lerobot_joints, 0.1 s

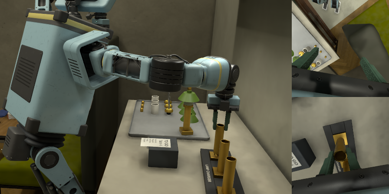R joints 126 89 -113 97 -91 85 -37, 379 -577 971, 0 0 -100, 70 -72 0, 31. L joints 4 139 37 119 138 -79 47, 353 249 1213, 0 0 -100, 0 100 0, 110. Torso joints 470. Base. Camera -516 -1195 1382, 62 73 -28, 77 -64 4
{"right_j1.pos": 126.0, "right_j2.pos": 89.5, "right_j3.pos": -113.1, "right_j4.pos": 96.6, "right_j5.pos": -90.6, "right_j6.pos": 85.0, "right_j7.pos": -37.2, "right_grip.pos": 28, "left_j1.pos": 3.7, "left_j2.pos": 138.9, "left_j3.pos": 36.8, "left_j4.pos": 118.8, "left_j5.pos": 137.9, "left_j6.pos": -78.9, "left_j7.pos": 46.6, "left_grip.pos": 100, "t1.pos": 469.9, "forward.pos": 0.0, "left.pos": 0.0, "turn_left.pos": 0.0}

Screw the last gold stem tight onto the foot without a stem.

{"right_j1.pos": 125.7, "right_j2.pos": 89.4, "right_j3.pos": -113.2, "right_j4.pos": 96.6, "right_j5.pos": -90.7, "right_j6.pos": 84.6, "right_j7.pos": -37.2, "right_grip.pos": 22, "left_j1.pos": 3.7, "left_j2.pos": 138.9, "left_j3.pos": 36.8, "left_j4.pos": 118.8, "left_j5.pos": 137.9, "left_j6.pos": -78.9, "left_j7.pos": 46.5, "left_grip.pos": 100, "t1.pos": 469.9, "forward.pos": 0.0, "left.pos": 0.2, "turn_left.pos": 0.0}
